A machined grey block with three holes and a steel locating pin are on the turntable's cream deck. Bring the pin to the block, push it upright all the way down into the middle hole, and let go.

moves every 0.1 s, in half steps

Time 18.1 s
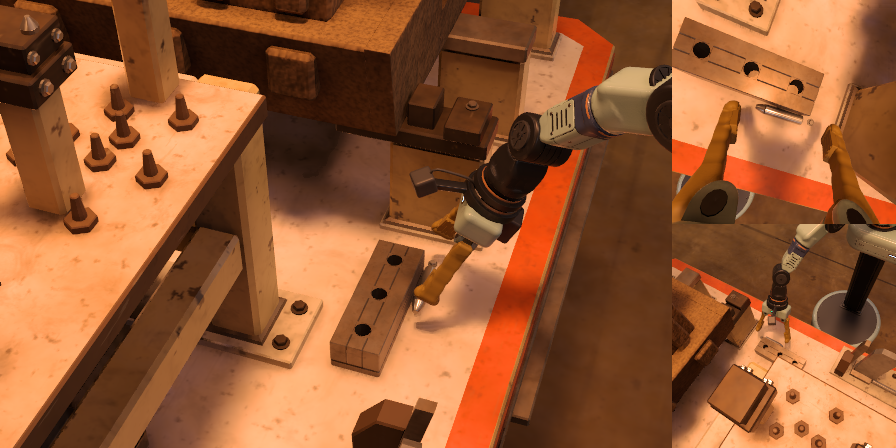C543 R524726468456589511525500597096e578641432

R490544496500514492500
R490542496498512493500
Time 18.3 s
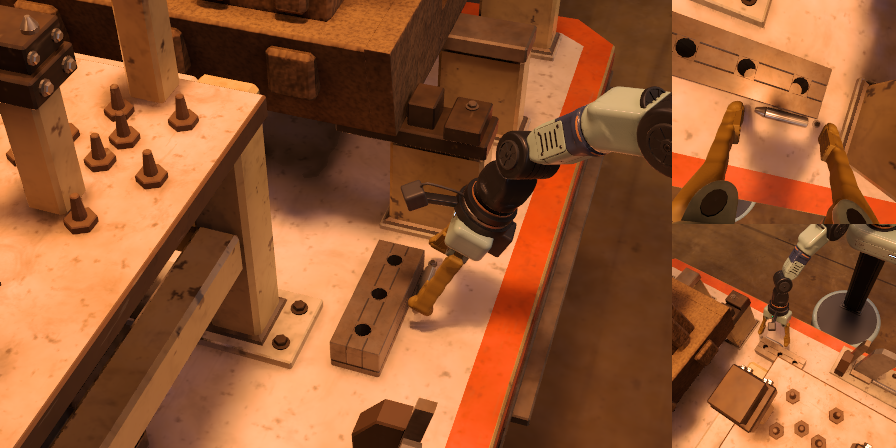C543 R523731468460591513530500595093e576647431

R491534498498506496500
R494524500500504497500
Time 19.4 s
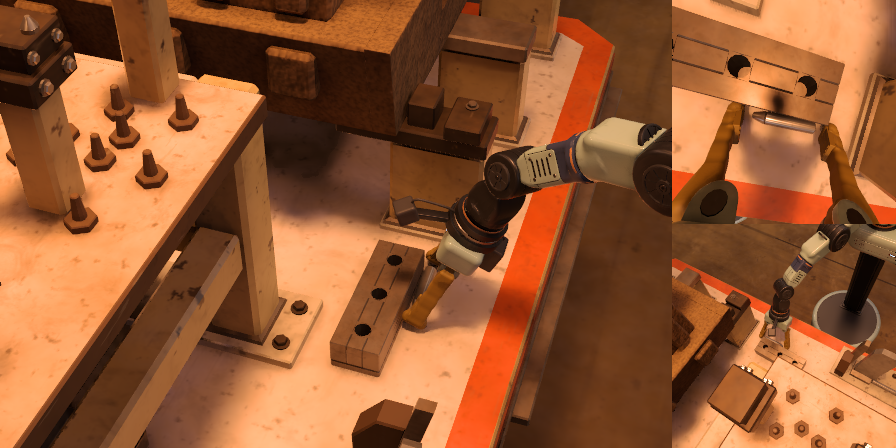C543 R522736468462591514533499594093e576656429

hold
hold
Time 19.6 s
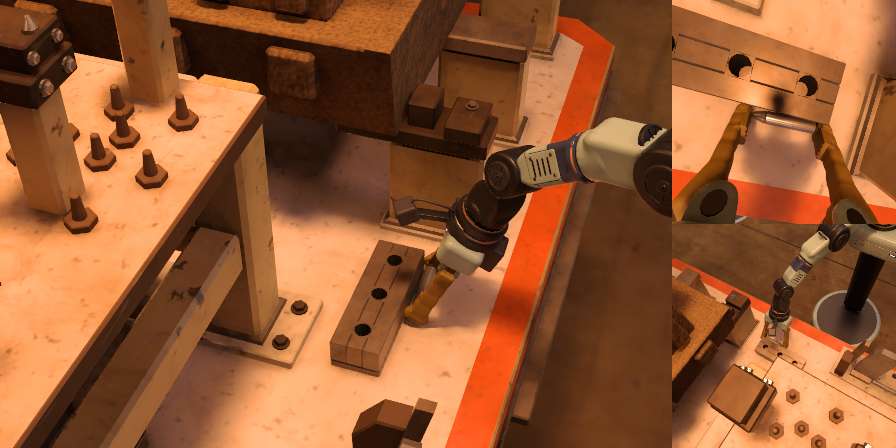C543 R522736467462591513532500595074e576656429

R497504503
hold
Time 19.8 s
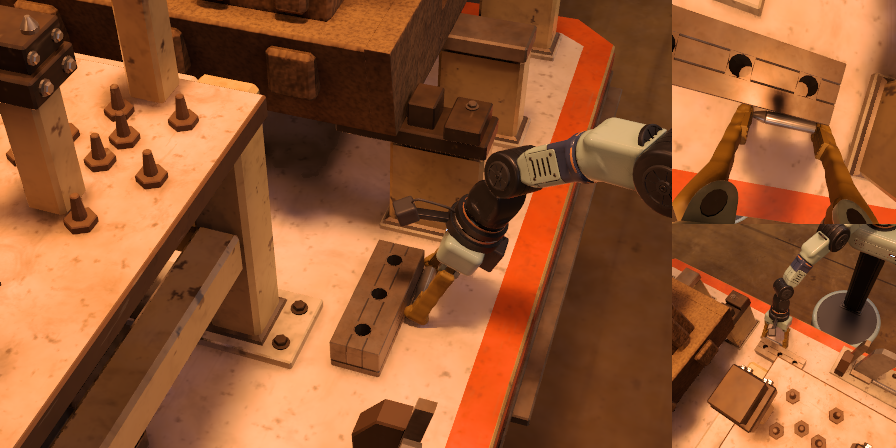C543 R522736467462591513532500595074e576656429

R497500503
R501496501
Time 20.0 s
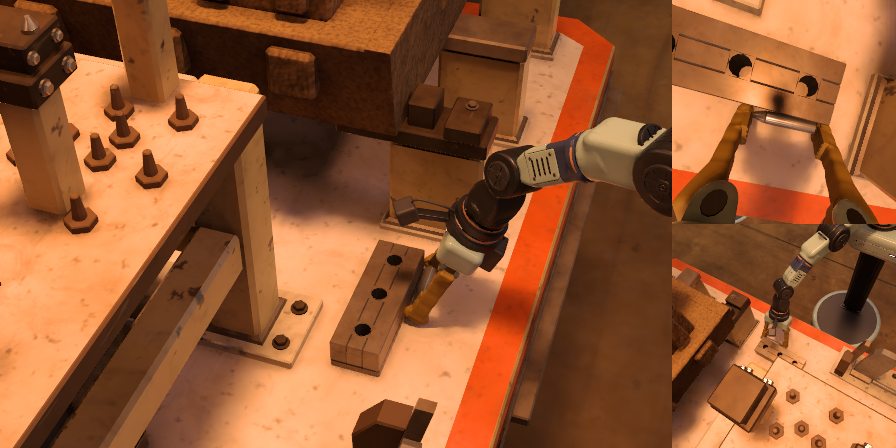C543 R522736467462592513532500595074e576656429

R504488498
R510480495
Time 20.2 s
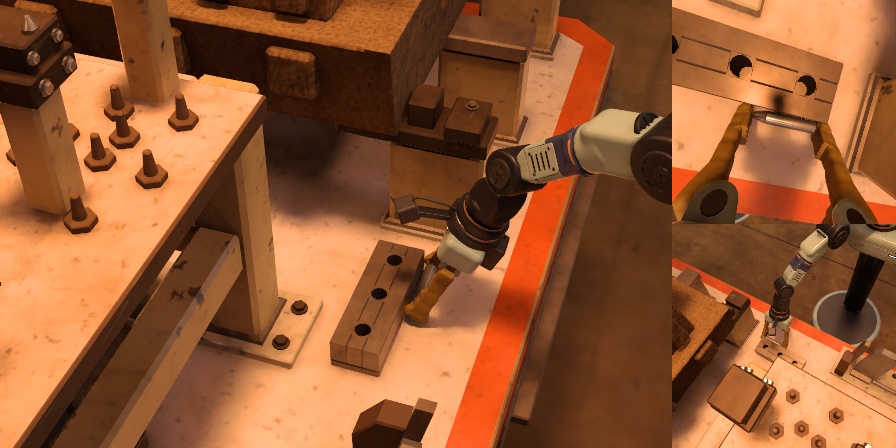C543 R522734467462591514533500594074e576653430

R514478494
R514480494
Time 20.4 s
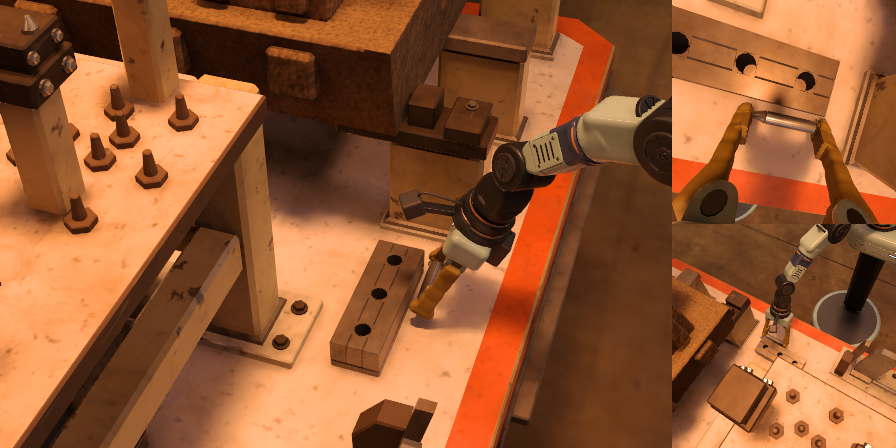C543 R524732467462591514533500594074e576648430

R510486495
R506494497
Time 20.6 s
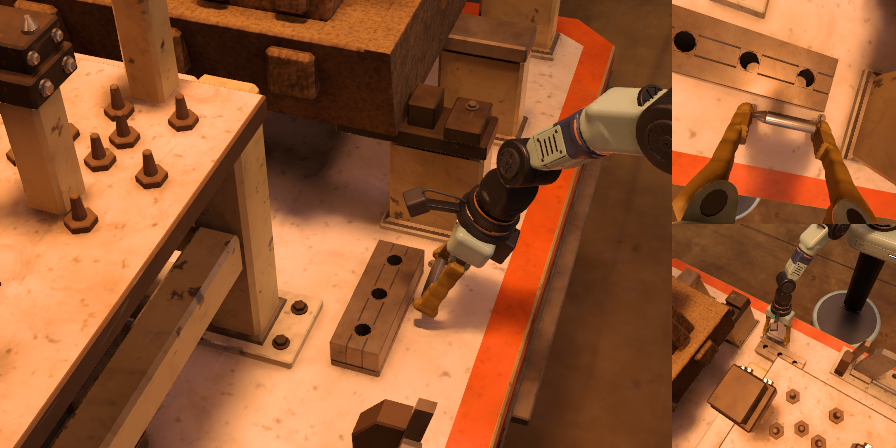C543 R525731466462591514533500594074e576645431

hold
hold
hold
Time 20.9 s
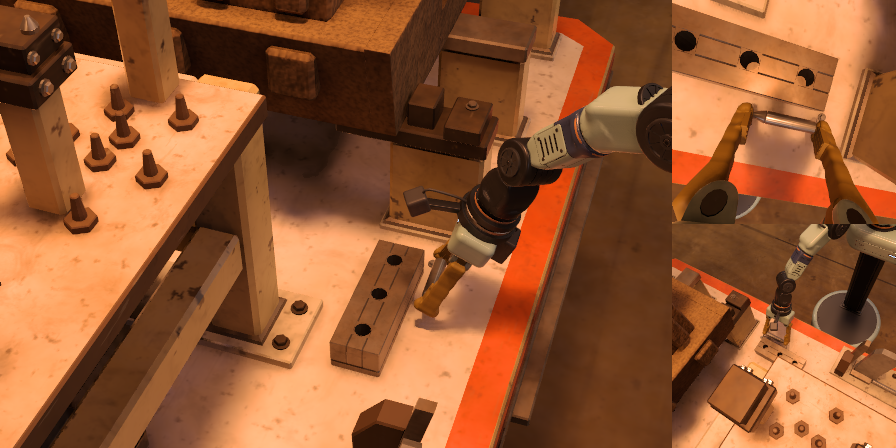C543 R525731466462591514533500594074e576645431

R508500494500490500500
R516500488500480500500
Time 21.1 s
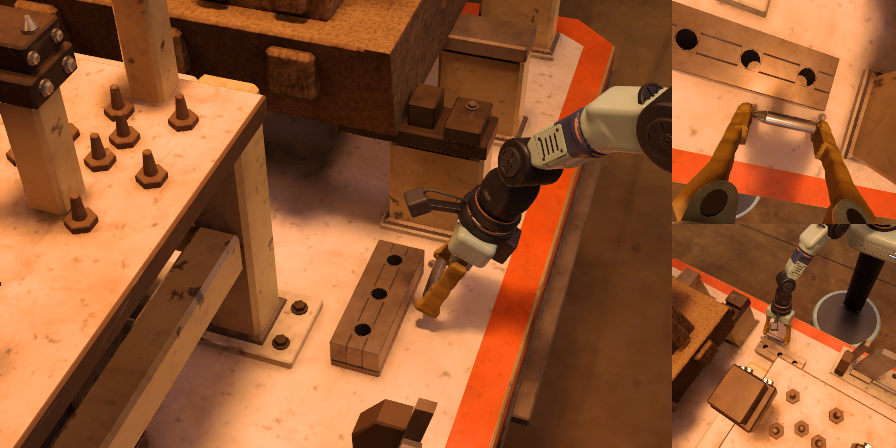C543 R526731466462591513530500595074e576644431

R526500483500470500500
R533504479500462500500
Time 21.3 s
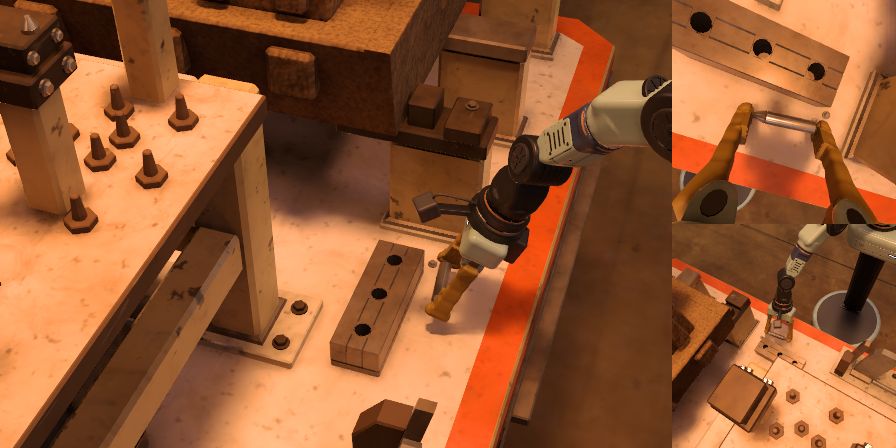C543 R528731464460591509520500598074e577642432

R531510477499462501500
R529514480500466500500
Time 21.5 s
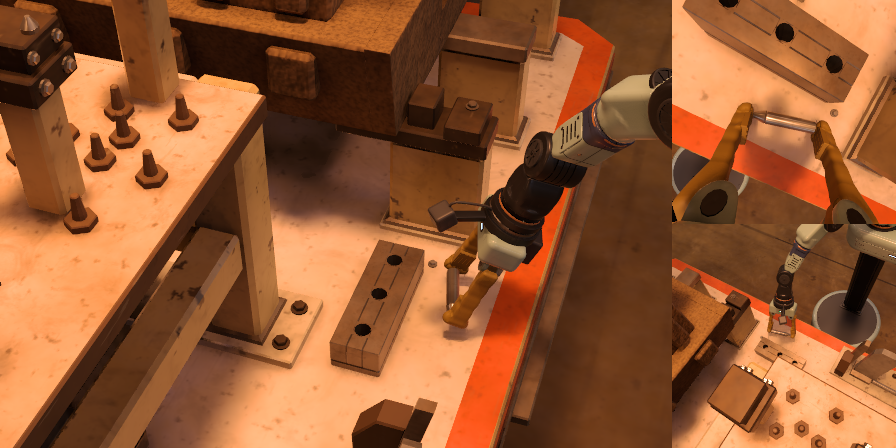C543 R531732462459591503507500600074e579641433

R522516485500474500500
R514516491499484499500
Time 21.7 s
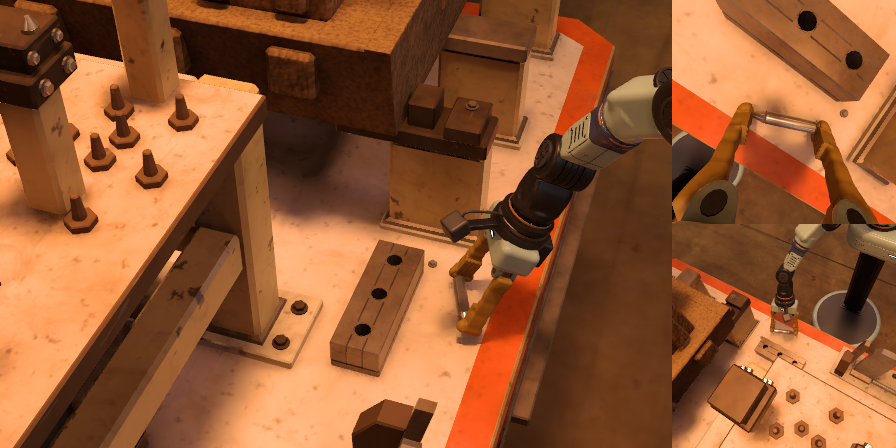C543 R533733460459591500498500600074e580642434

R507514495
R503512497500498500518
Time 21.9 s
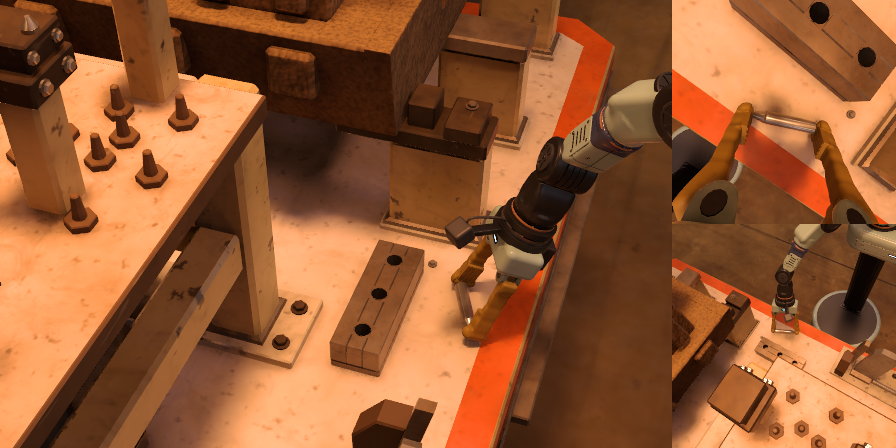C543 R534735459459591497494500600074e580644435

hold
hold
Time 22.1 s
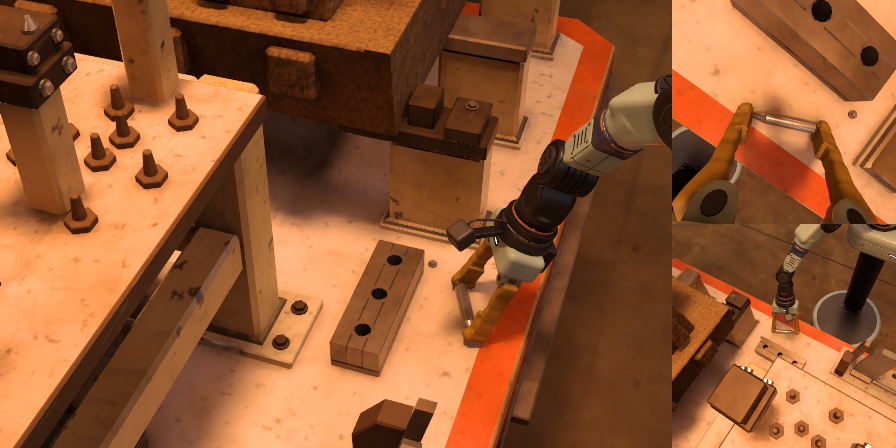C543 R535736459459591497493500600074e580644435

hold
hold
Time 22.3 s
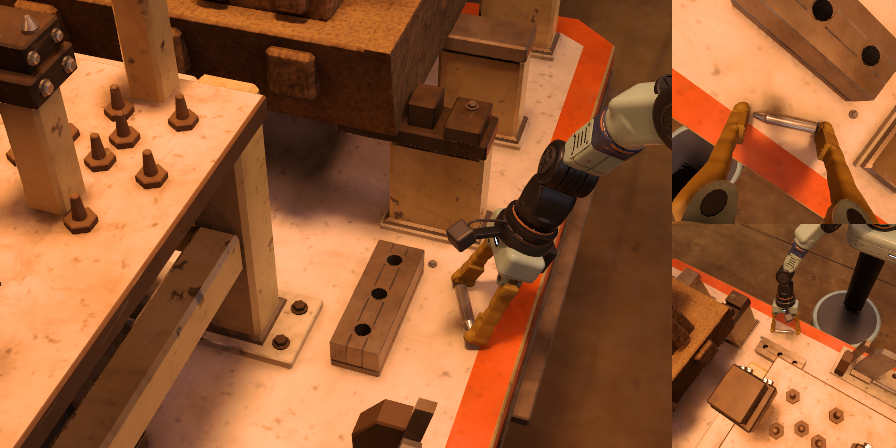C543 R535736459459591497493500600082e580644435

hold
R500498500
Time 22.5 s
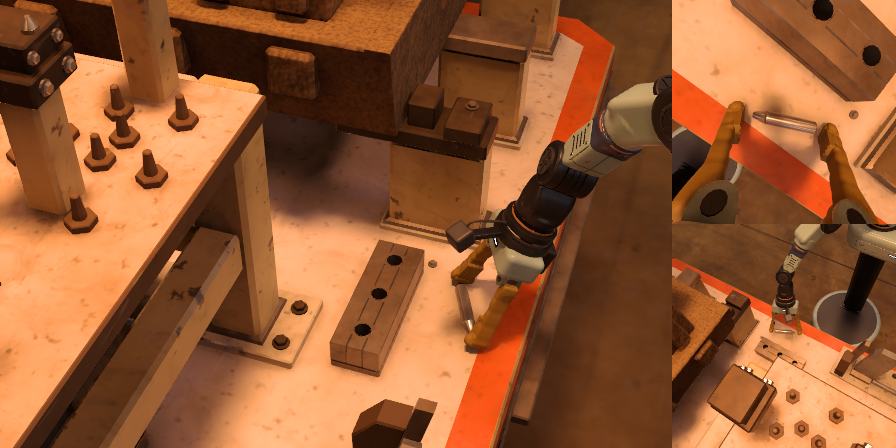C543 R535736459459591497493500600092e580644435

R501488501
R501478501501498499500
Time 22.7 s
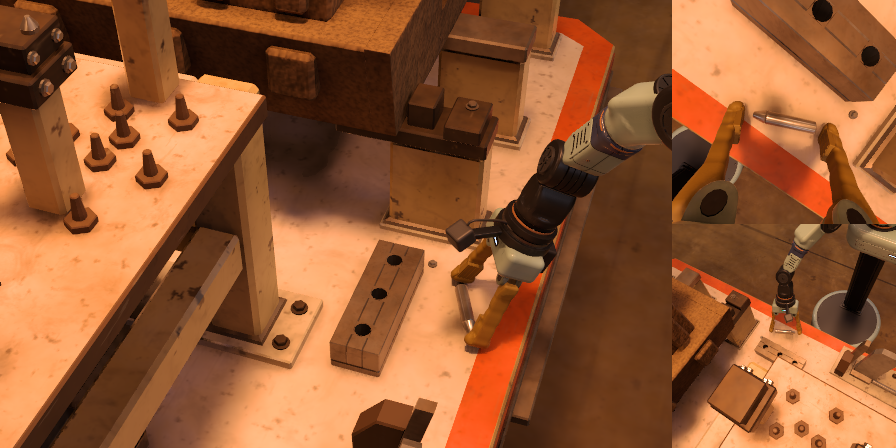C543 R535735459459591497493500600092e580643435

R500470500504494496500
R499468499508486494492
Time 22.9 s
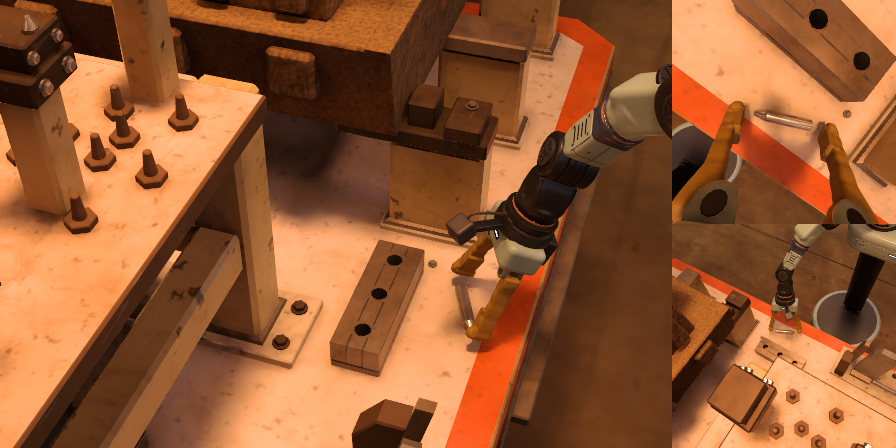C543 R535732459460592498492499600092e580640434

R496470499517474491500
R496472499525462485481
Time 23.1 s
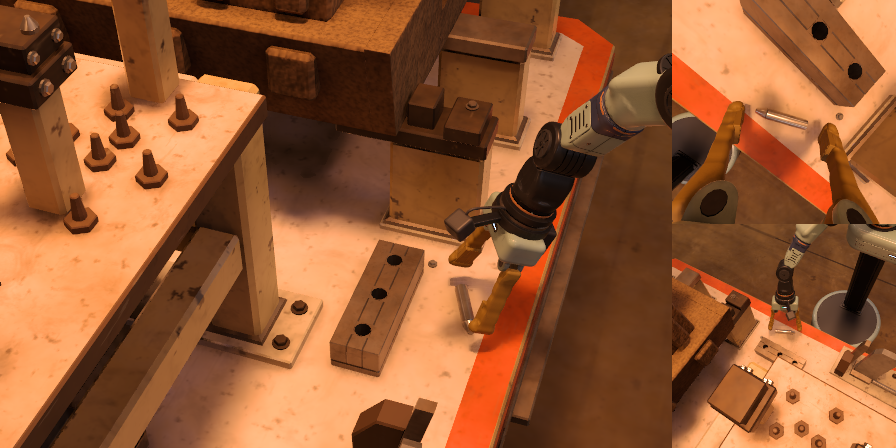C543 R535730459462593499486496599092e579637433

R494476497531452477500
R494480497534446474472
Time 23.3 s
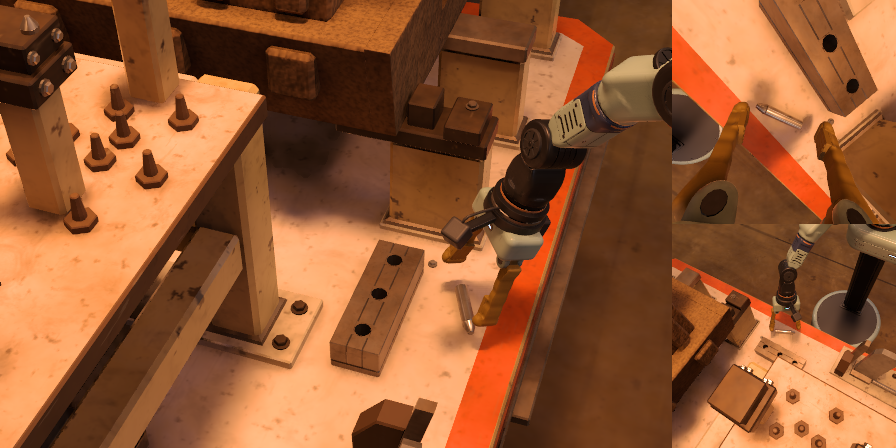C543 R534727459468595503471487595082e577634431

R496486496535444473500
R498490496537442471489
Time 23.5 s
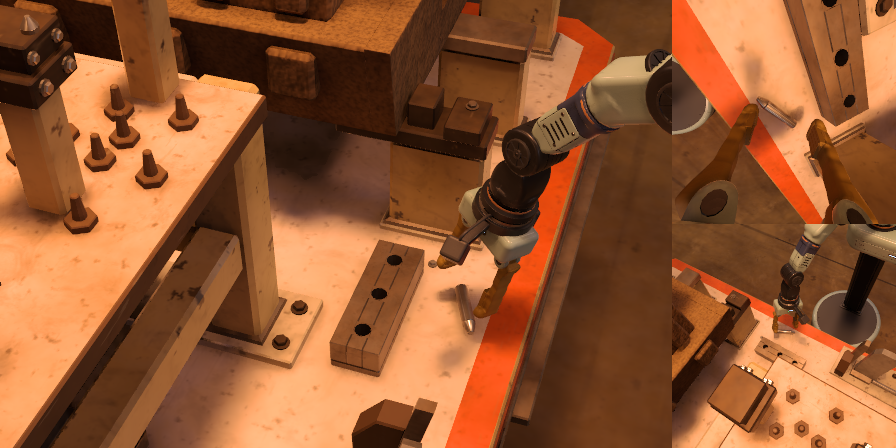C543 R533724459478597512446478581062e575633427

R500494494537442471500
R501496493535442470488
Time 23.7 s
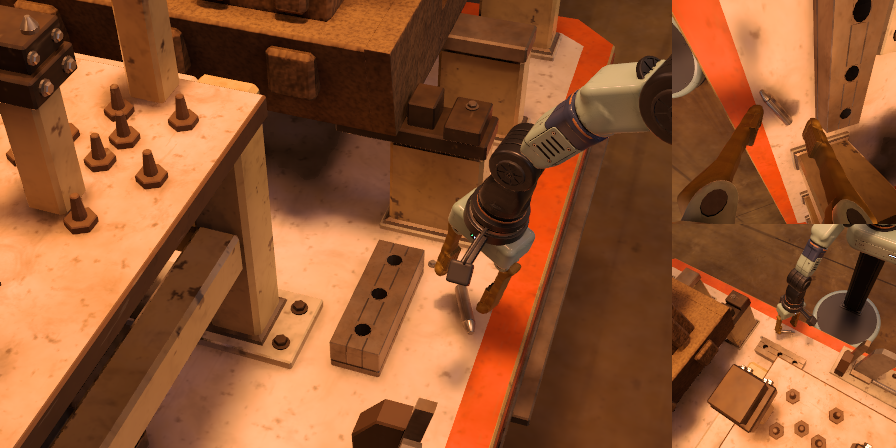C543 R533724458485597521428475565052e572632424

R502498491535442467500
R504500490536440466500
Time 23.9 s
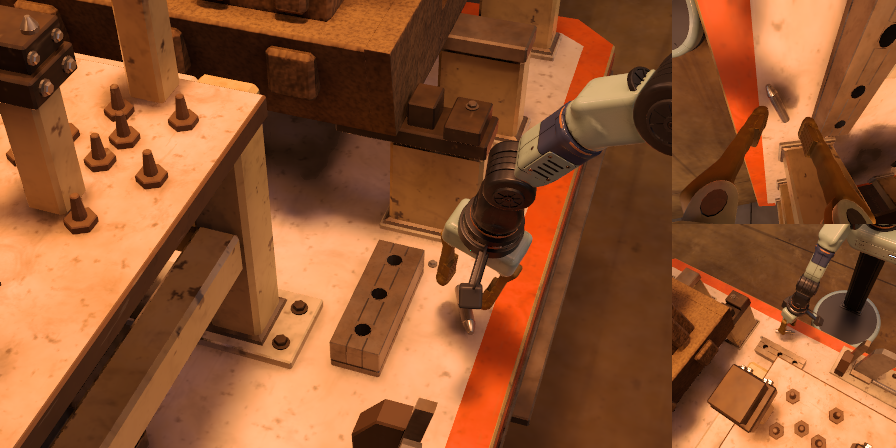C543 R534724457491595530414477545040e570632420

R505500488535438464500
R506500487532440464500
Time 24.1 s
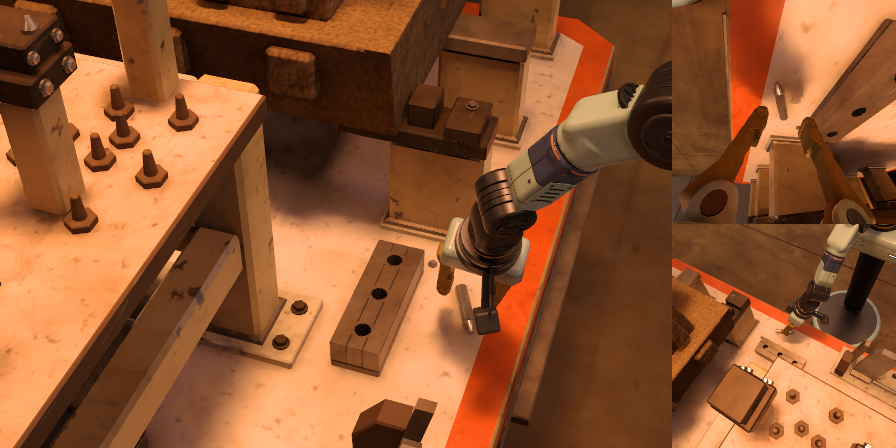C543 R534724456495591541404485522040e567632416

R507500490527452470500
R504502493519464479503
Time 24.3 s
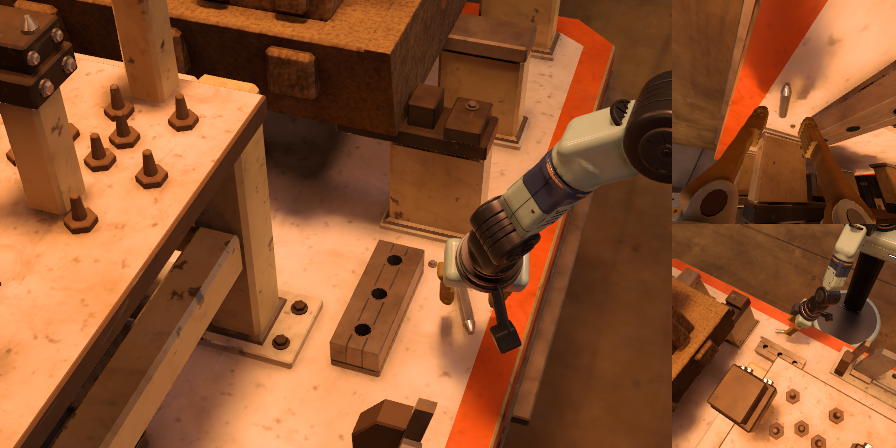C543 R535724454497587549400495502040e566632413

R503502497511480488500
hold
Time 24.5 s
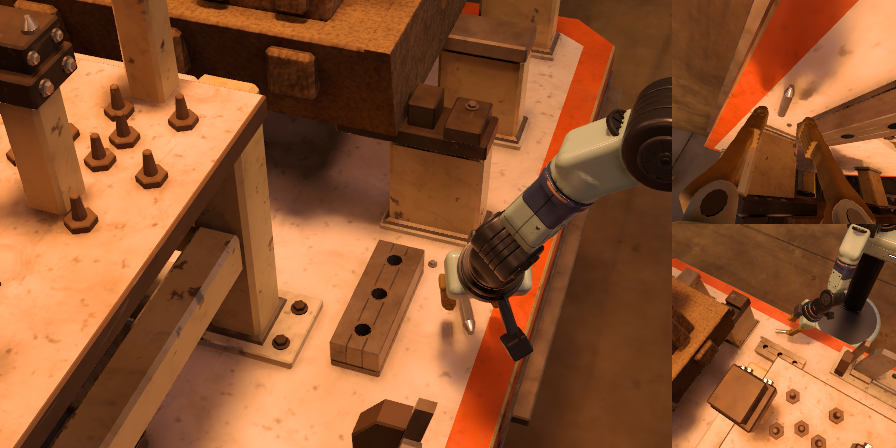C543 R535724454496585553400500493042e565633412

R500500500500500500496
hold
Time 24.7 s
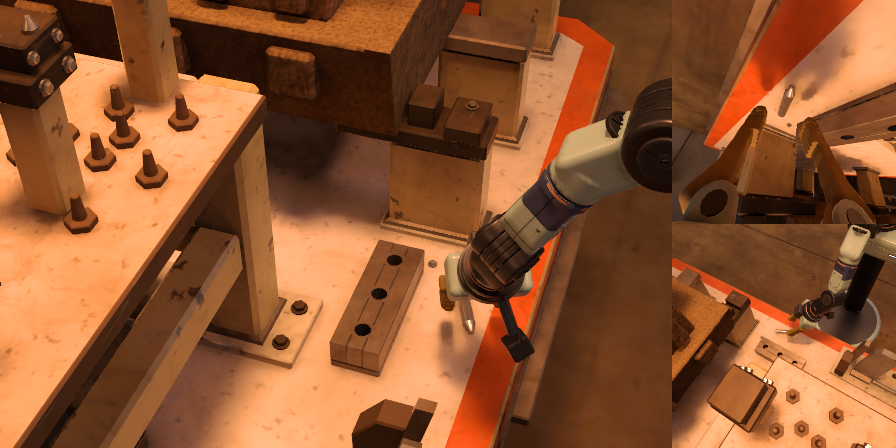C543 R535724454497585553400500493043e565633412

hold
hold
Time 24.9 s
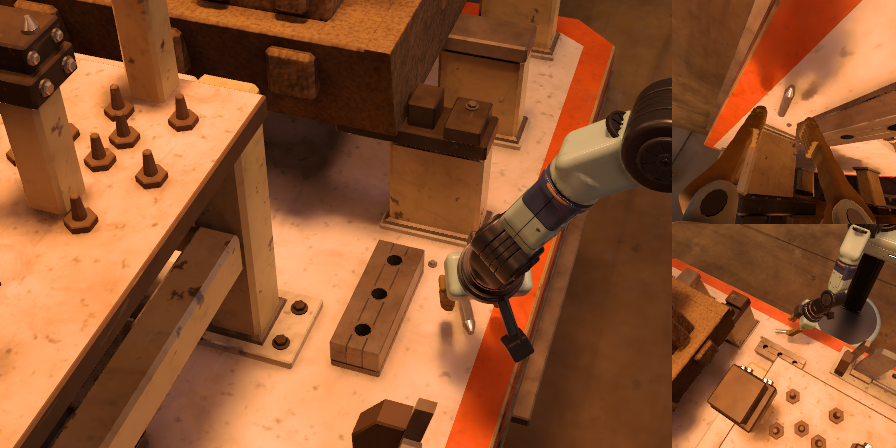C543 R535724454496585553400500493040e565633412

R501500501500500500505
hold
hold
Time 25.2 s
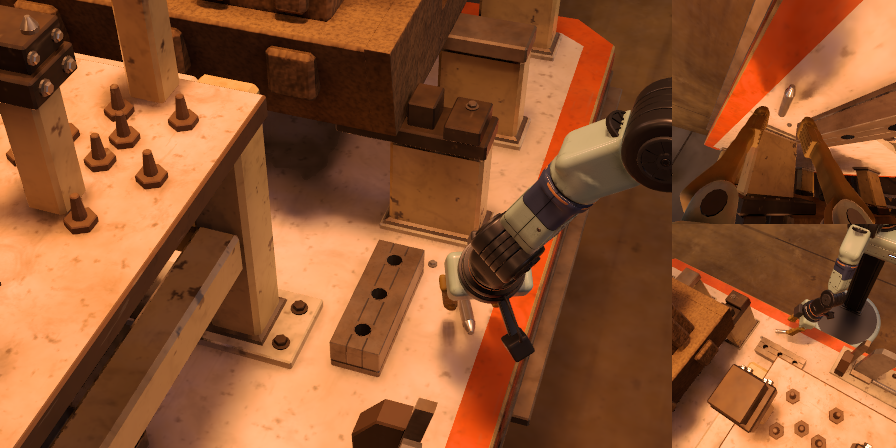C543 R535724454496585553400500493038e565633412

hold
R499516504
